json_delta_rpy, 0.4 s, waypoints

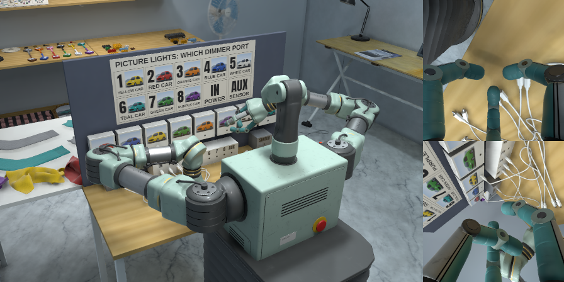R 504 -159 250, 53 64 -55, -84 33 -43, 31, tips 0 28 102, 18 11 146, -18 10 146. L 361 81 37, 0 1 -100, 49 87 1, 28, tips 0 22 132, 19 -11 133, -19 -11 132. Base. Camera -667 623 924, 76 -45 -47, -51 -86 0

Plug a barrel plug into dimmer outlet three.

{"right": {"position": {"x": -0.2, "y": 0.3, "z": -0.5}, "rotation": {"roll": -0.1, "pitch": 0.0, "yaw": 0.0}, "thumb": {"thumb_x": 0.0, "thumb_y": -0.1, "thumb_z": 0.0}, "index": {"index_x": 0.1, "index_y": 0.0, "index_z": 0.0}, "middle": {"middle_x": 0.6, "middle_y": 0.3, "middle_z": -0.1}}, "left": {"position": {"x": -3.3, "y": -8.7, "z": -24.2}, "rotation": {"roll": -0.5, "pitch": -0.2, "yaw": 1.4}, "thumb": {"thumb_x": 0.0, "thumb_y": -0.1, "thumb_z": 0.0}, "index": {"index_x": 0.6, "index_y": 0.2, "index_z": -0.1}, "middle": {"middle_x": -0.1, "middle_y": 0.0, "middle_z": -0.1}}, "base": {"forward": 0.1, "left": 0.0, "turn_left": 0.0}}
